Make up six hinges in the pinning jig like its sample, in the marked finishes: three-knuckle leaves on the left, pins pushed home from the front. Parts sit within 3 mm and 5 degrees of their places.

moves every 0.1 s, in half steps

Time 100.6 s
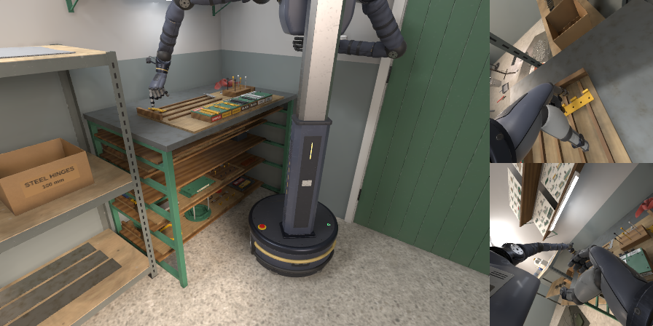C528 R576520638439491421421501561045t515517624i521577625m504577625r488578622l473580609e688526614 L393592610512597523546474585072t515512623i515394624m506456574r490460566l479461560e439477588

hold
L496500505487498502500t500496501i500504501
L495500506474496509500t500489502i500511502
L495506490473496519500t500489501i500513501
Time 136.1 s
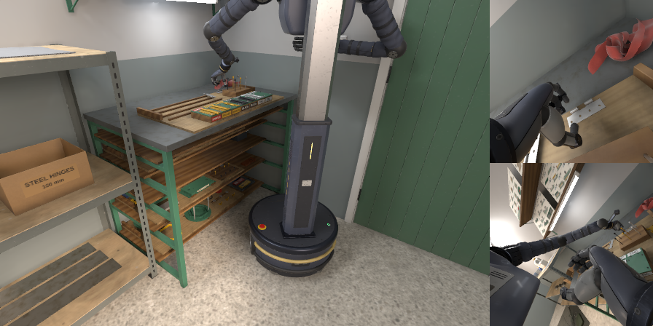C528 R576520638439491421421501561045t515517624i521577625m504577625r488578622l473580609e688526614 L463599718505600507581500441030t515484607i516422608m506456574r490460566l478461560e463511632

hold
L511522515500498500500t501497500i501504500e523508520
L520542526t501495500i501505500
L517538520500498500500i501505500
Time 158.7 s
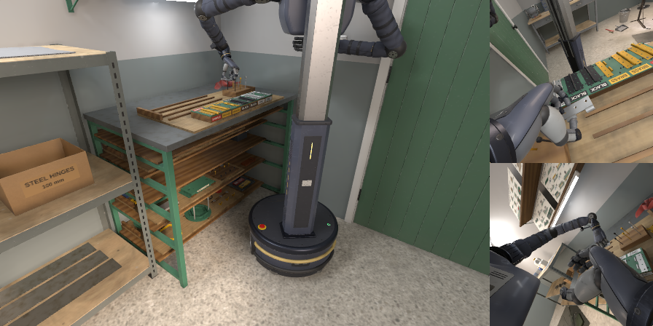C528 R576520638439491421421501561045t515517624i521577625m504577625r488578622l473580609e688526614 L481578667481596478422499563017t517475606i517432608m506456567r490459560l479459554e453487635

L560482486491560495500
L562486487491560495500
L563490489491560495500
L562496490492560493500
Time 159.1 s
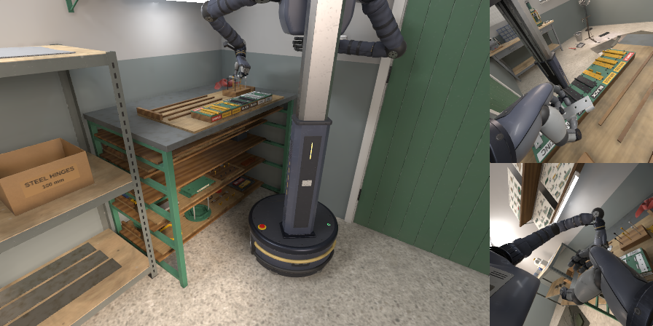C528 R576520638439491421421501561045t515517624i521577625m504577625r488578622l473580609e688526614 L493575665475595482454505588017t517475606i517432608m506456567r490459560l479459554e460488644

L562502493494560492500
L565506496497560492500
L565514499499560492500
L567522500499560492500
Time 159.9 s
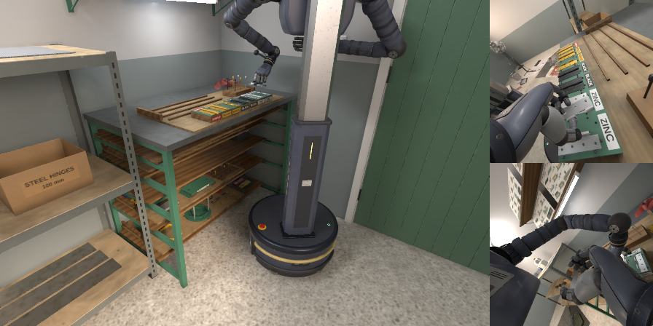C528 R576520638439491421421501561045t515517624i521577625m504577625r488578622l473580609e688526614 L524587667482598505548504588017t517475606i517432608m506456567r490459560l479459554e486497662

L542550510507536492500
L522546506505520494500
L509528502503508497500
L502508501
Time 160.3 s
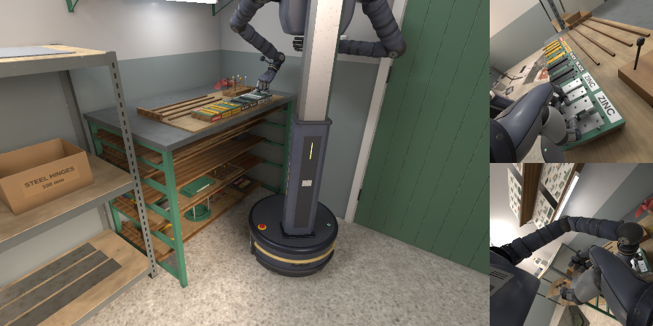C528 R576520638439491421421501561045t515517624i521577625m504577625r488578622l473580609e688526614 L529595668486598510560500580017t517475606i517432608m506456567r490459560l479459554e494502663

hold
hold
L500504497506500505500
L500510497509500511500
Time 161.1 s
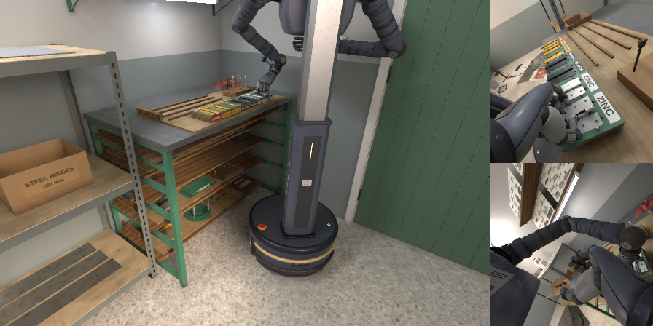C528 R576520638439491421421501561045t515517624i521577625m504577625r488578622l473580609e688526614 L528597668481597514560500580017t517475606i517432608m506456567r490459560l479459554e496503663

L497502500
hold
L500502500498500499500
L501504498497500497500
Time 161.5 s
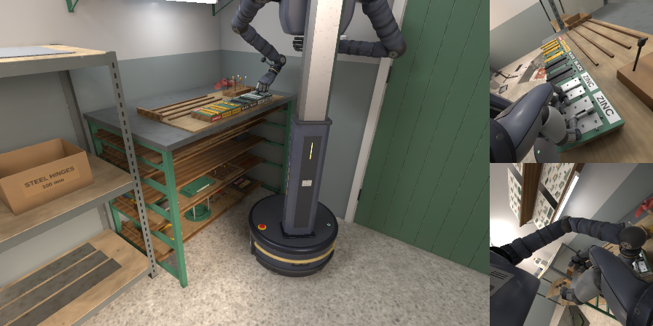C528 R576520638439491421421501561045t515517624i521577625m504577625r488578622l473580609e688526614 L528597668482597514560500580017t517475606i517432608m506456567r490459560l479459554e496503663

L501504498497500495500
L500502500495500493500
hold
L500500500
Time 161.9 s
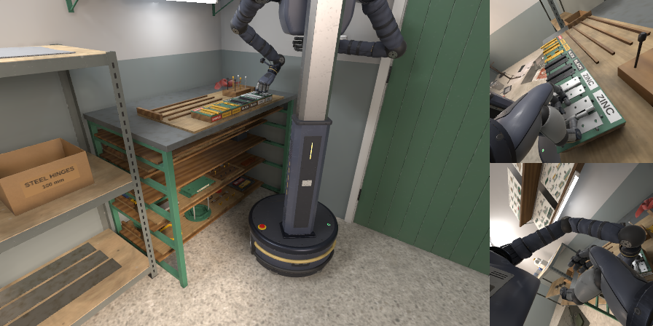C528 R576520638439491421421501561045t515517624i521577625m504577625r488578622l473580609e688526614 L528598668485598511560500580017t517475606i517432608m506456567r490459560l479459554e495503663

hold
hold
L500502500498500499500
L500504500498500496500
L500504500498500496500
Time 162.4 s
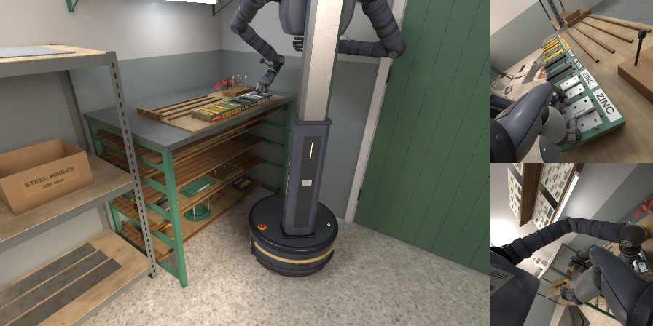C528 R576520638439491421421501561045t515517624i521577625m504577625r488578622l473580609e688526614 L528598668486599510560500580017t517475606i517432608m506456567r490459560l479459554e495504662

L502504501497500497500
L500502500
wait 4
L498502499
hold
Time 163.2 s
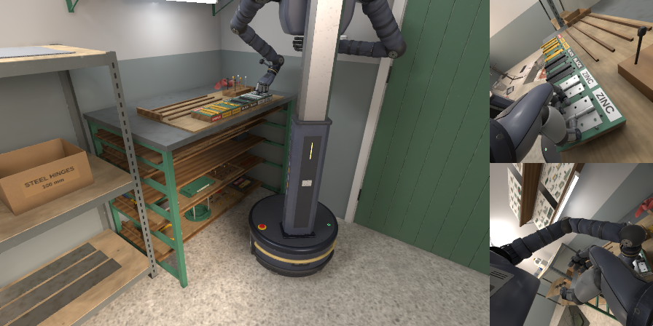C528 R576520638439491421421501561045t515517624i521577625m504577625r488578622l473580609e688526614 L528599668487599509560500580017t517475606i517432608m506456567r490459560l479459554e495504662

hold
Lt500499500i500503498
L498500499t499500500i500501500
Lt500502500i500498500
L500498500t500503500i500497500
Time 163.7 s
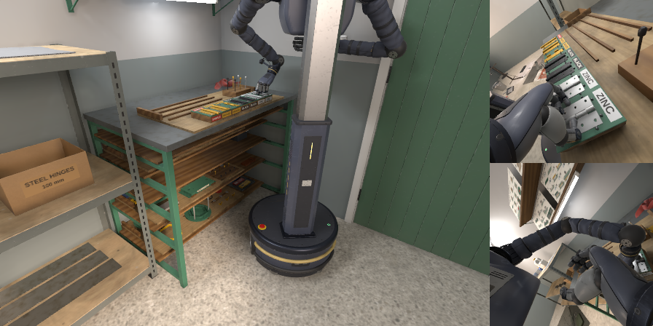C528 R576520638439491421421501561045t515517624i521577625m504577625r488578622l473580609e688526614 L528599668487599509560500580017t517476606i517431608m506456567r490459560l479459554e495504662

L500496500t500505501i500495500
L500490500t499507501i499492500m500500502r500500502l500501501
L500478500t499505500m500501504r500501503l500502503
L500466500501496496500i499496499m500501505r500502503l500501504
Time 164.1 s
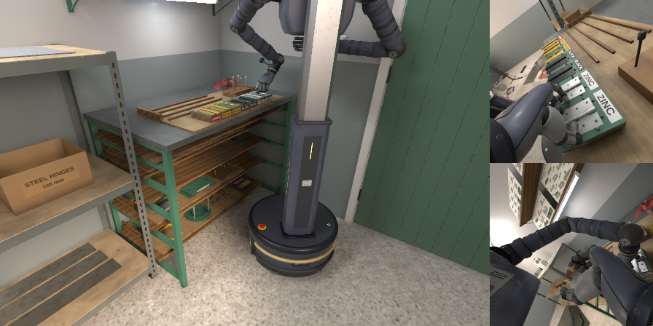C528 R576520638439491421421501561045t515517624i521577625m504577625r488578622l473580609e688526614 L528596668487599509560500580028t516483607i516424608m506456569r490459562l479460555e494502663

L499464504499486486500i500499499m500500504r500501503
L501466508498472475500m500500503l500500502
L502464515500460463500r500500502
L503462521503450457500l500500501
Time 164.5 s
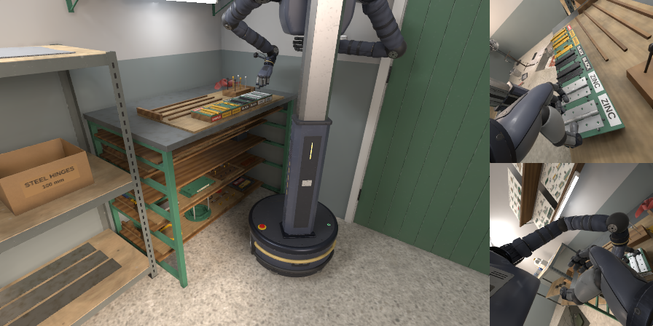C528 R576520638439491421421501561045t515517624i521577625m504577625r488578622l473580609e688526614 L529588670504600509542491590029t516483607i516423607m506456574r491460565l479461559e481497659

L506462527504444453500
L508464531504444453500
L509468535504442456500r500500501
L510472540504440456500
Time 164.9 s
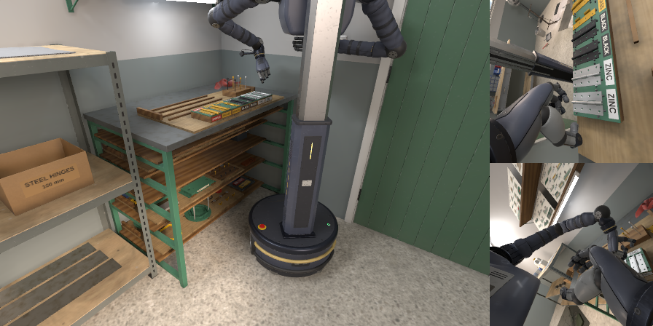C528 R576520638439491421421501561045t515517624i521577625m504577625r488578622l473580609e688526614 L532580677531593520495481598029t516483607i516423607m506457574r491460565l478461559e466496648

L509472548504440456500
L509474550503440457500
L506478553503438460500
L502482558503438460500
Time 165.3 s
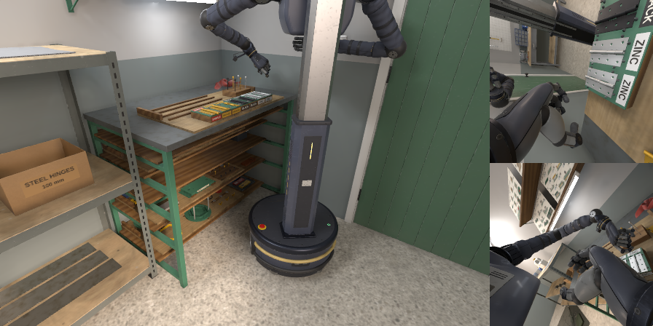C528 R576520638439491421421501561045t515517624i521577625m504577625r488578622l473580609e688526614 L534573689545580540446488584029t516483607i516423607m506457574r491460566l478461559e458498637

L501486562503438460500
L499488565502436462500
L493492568499436462500
L490494569498436463500
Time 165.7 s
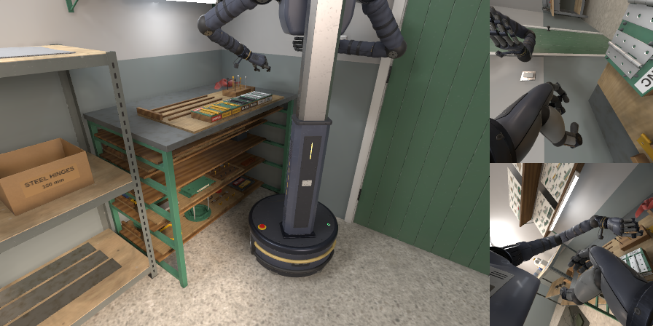C528 R576520638439491421421501561045t515517624i521577625m504577625r488578622l473580609e688526614 L534570704542567561413509549029t516483607i516423607m506457574r491460566l478461559e456505628

L486498568496434465500
L482502569495434466500
L476508570492434467500
L472510568491434468500
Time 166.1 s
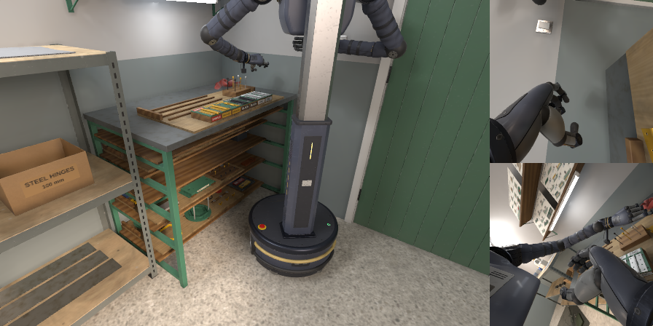C528 R576520638439491421421501561045t515517624i521577625m504577625r488578622l473580609e688526614 L530569719526562574405531508029t516483607i516423607m506457574r491460566l478461559e461516622

L467516565487434470500
L463520561485434471500
L460522555484432473500
L457526550480432474500
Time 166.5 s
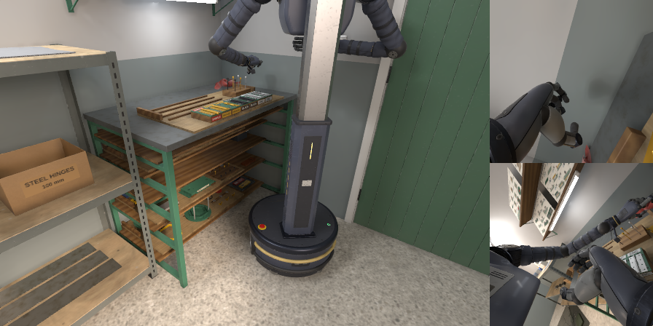C528 R576520638439491421421501561045t515517624i521577625m504577625r488578622l473580609e688526614 L519573735500568574428551453029t516483607i516423607m506457574r491460566l478461559e471527619

L453530544476434476500
L450534539474434478500
L450534530472434481500
L451536523469434484500
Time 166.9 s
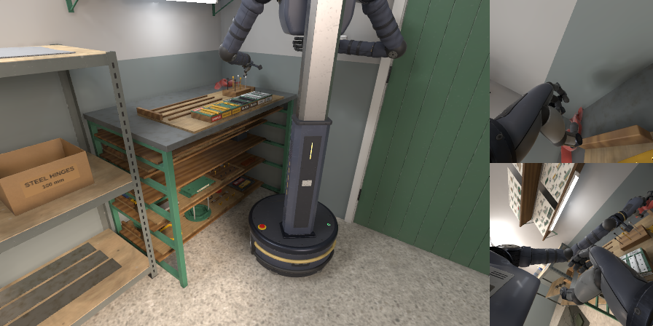C528 R576520638439491421421501561045t515517624i521577625m504577625r488578622l473580609e688526614 L506580743481582554470547417029t516483607i516423607m506457574r491460566l478461559e484534623

L451536516468438488500
L459536507468446491500
L475538502476462495500
L487538499486478498500
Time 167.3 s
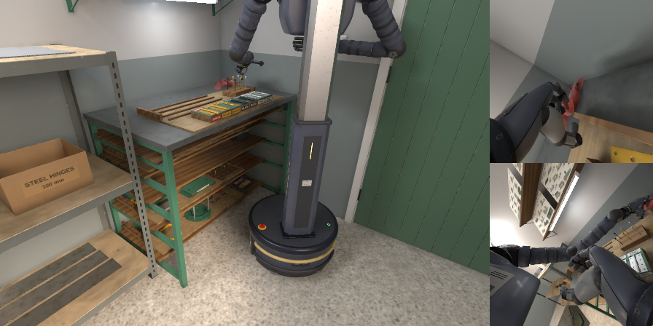C528 R576520638439491421421501561045t515517624i521577625m504577625r488578622l473580609e688526614 L497588744472593525509528404029t516483607i516423607m506457574r491460566l478461559e495535631

L494526498494490500500
hold
hold
hold
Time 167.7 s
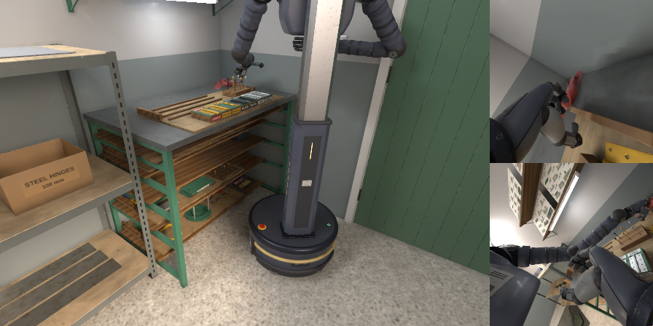C528 R576520638439491421421501561045t515517624i521577625m504577625r488578622l473580609e688526614 L496591744471593521513526404029t516483607i516423607m506457574r491460566l478461559e497535633

hold
L502500501
L500502503t499507508i498492511
L499506504t500511515i499487518
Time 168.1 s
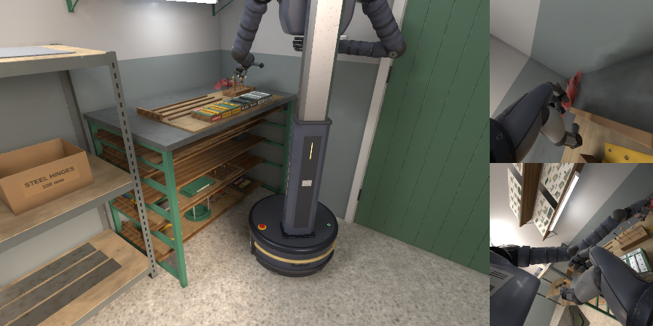C528 R576520638439491421421501561045t515517624i521577625m504577625r488578622l473580609e688526614 L496592744471593521513526404034t516486611i515418614m506457574r491460566l478461559e497535633

L499510504t498521517i499477515
L500516503t499522509i501481505
L500522500t500516502
L500522500t500509498i500495499
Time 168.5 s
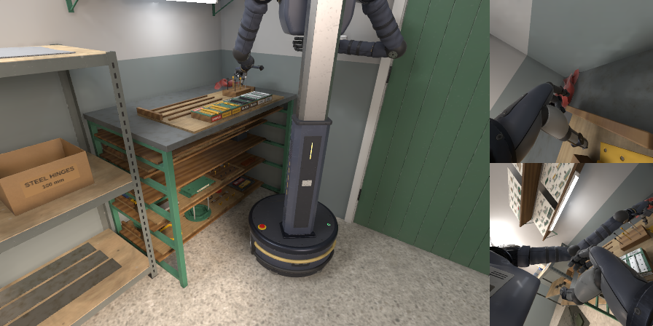C528 R576520638439491421421501561045t515517624i521577625m504577625r488578622l473580609e688526614 L496595744471593521513526404067t515509624i515397624m506457574r491460566l478461559e499535634

L500522500
L500522500
L500516500
L498510499
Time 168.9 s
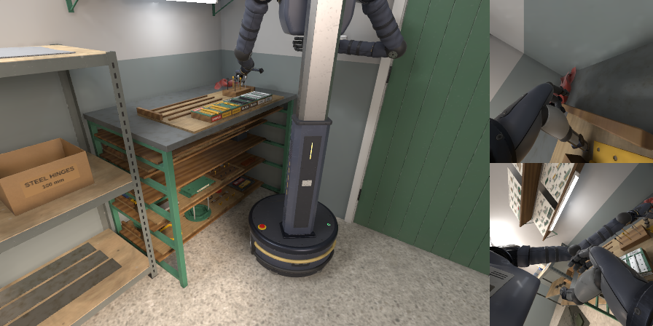C528 R576520638439491421421501561045t515517624i521577625m504577625r488578622l473580609e688526614 L496600744471593521513526404072t514513623i515394624m506457574r491460566l478461559e501535636

L505504497t501500500
L515502492
L525502487
L534500485
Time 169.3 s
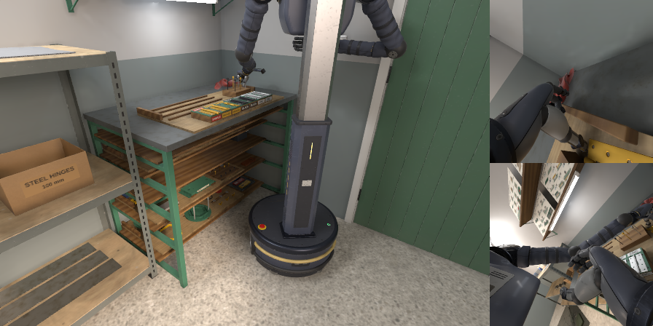C528 R576520638439491421421501561045t515517624i521577625m504577625r488578622l473580609e688526614 L499600743471593521513526404072t514512623i515394624m506457574r491460566l478461559e502536634

L546500481
L555502477
L556502475t502501500
L552502477
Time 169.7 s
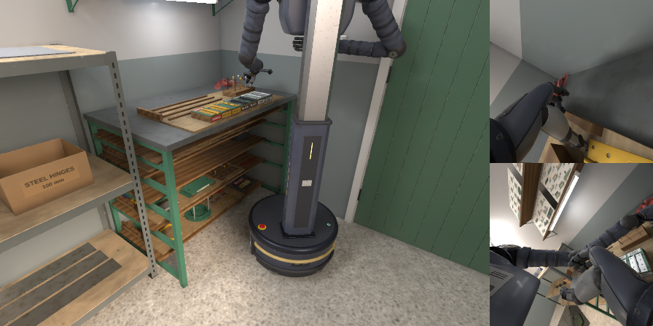C528 R576520638439491421421501561045t515517624i521577625m504577625r488578622l473580609e688526614 L511600738471593521513526404072t514512623i515394624m506457574r491460566l478461559e506539630

L540502482t503501500
L529500488
L517500493t503500500
hold
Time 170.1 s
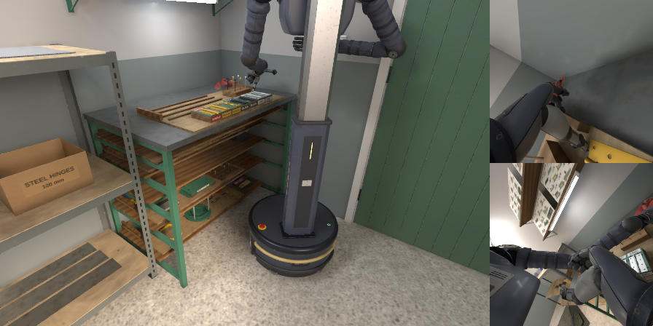C528 R576520638439491421421501561045t515517624i521577625m504577625r488578622l473580609e688526614 L517600735471593521513526404072t515512623i515394624m506457574r491460566l478461559e510541627

L500498500
L496492502
L496480502t501500500e487496502
L497464500t498500500
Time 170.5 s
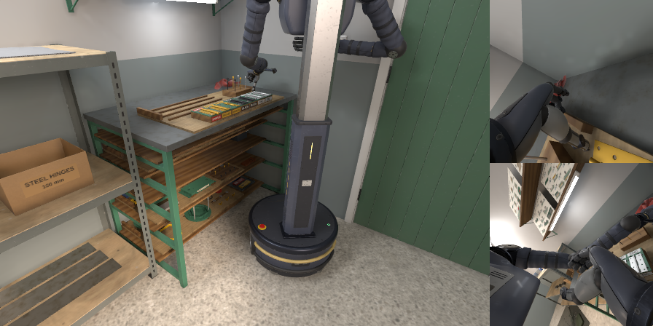C528 R576520638439491421421501561045t515517624i521577625m504577625r488578622l473580609e688526614 L516597736471593521513526404072t517512623i515394624m506457574r491460566l478461559e508541627

L499464502
L500482500
hold
L500500500
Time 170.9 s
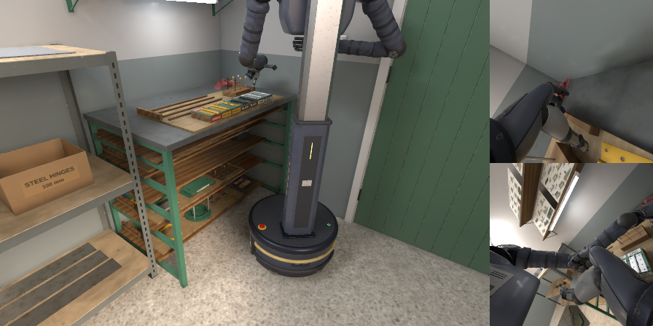C528 R576520638439491421421501561045t515517624i521577625m504577625r488578622l473580609e688526614 L516593736471593521513526404072t515512623i515394624m506457574r491460566l478461559e507540627

hold
hold
hold
hold
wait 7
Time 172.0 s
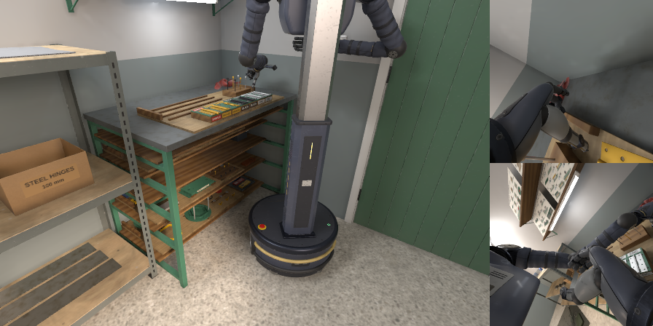C528 R576520638439491421421501561045t515517624i521577625m504577625r488578622l473580609e688526614 L516593736471593521513526404072t515512623i515394624m506457574r491460566l478461559e507540627

L502490491491508495500t500493502i500507502e473496500
L507482480482518490500t500484501i500516501e450492496
L511478470479528484500t500485500i500516498e439486494
L517480462475538480500t500489497i500512494e433480495
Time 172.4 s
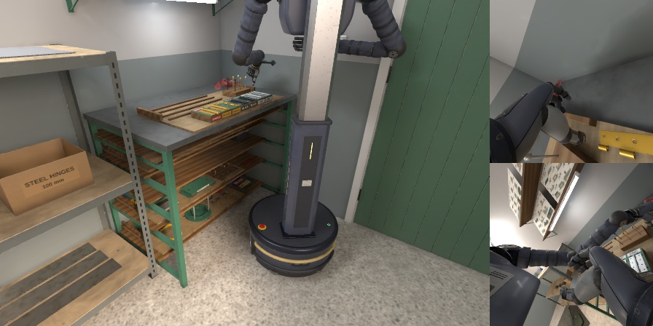C528 R576520638439491421421501561045t515517624i521577625m504577625r488578622l473580609e688526614 L519590730482598513499513401049t515497624i515411624m506457574r491460566l478461559e498539626

L521490455473546476500t500492492i501512483
L527506451476550473500t501489485i501511485
L525522453481548473500t501490485i500503492
L523532456486540477500t500496491i500502497
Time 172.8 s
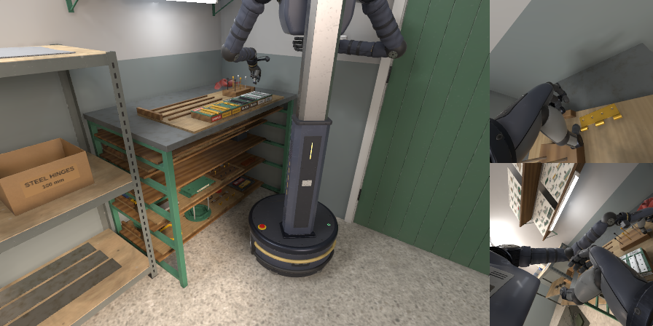C528 R576520638439491421421501561045t515517624i521577625m504577625r488578622l473580609e688526614 L524592721500600501468501405032t516486611i516422609m506457574r491460566l478461559e485534625

L515538468490526484500t499499499
L506538481495514490500t499494500i501508497m500500499r500499498l501500499
L502524491t500497499i500502500m499500500r499500500l501500500
Lt501491496i501506498m500500498r500499498l500500498
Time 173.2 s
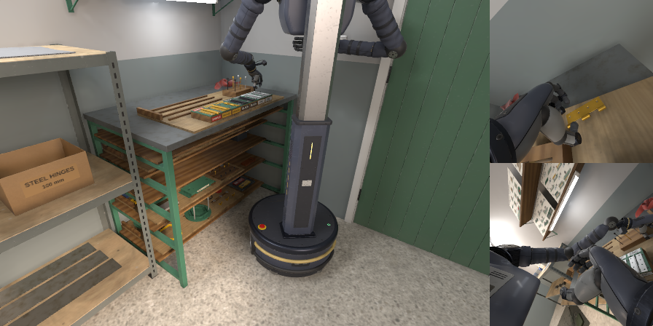C528 R576520638439491421421501561045t515517624i521577625m504577625r488578622l473580609e688526614 L527599716507600496456500410025t515481608i516426607m506457573r490460565l479461559e483533624

Lt501502498i500496500m500500501r500500501l500500501
L500500500
L503504500t500502500i499498501
L517524493t501500500i500501501
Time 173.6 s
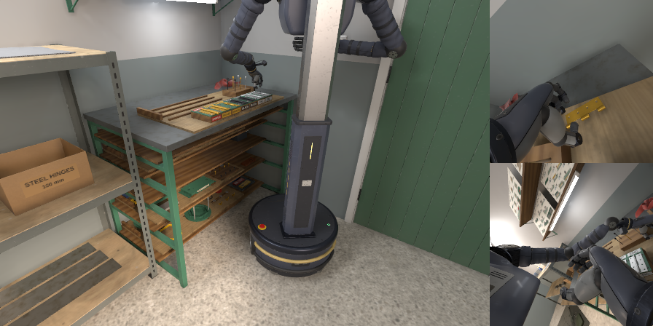C528 R576520638439491421421501561045t515517624i521577625m504577625r488578622l473580609e688526614 L527599716508600496456499410027t516482606i516424607m506457574r490460566l479461560e484533625

L527540487t500499500
L521538489500498500500
L507526498
L500518500
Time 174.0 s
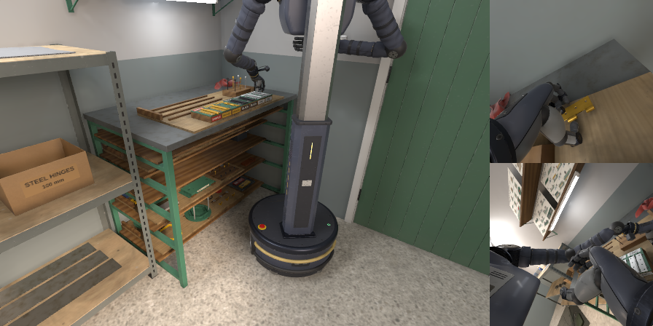C528 R576520638439491421421501561045t515517624i521577625m504577625r488578622l473580609e688526614 L531608714508600496457499410025t516481606i517425608m506457574r490460566l479461560e488536624

L499510502
L500504500
hold
L498504499500500500500
hold
Lt501496500i500504500
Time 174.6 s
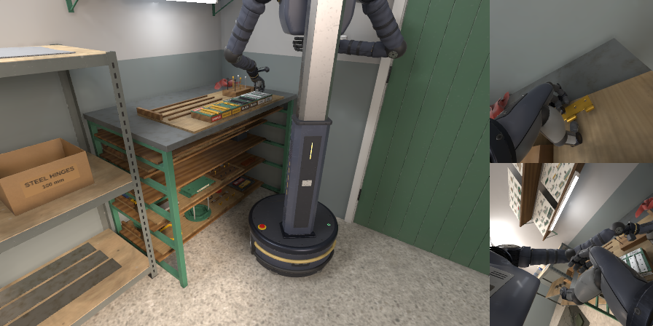C528 R576520638439491421421501561045t515517624i521577625m504577625r488578622l473580609e688526614 L531608714508600496457500410025t516481606i517426607m506457574r490460566l479461560e488536624

hold
Li500505500
Lt500497500i500504500
Li500504501
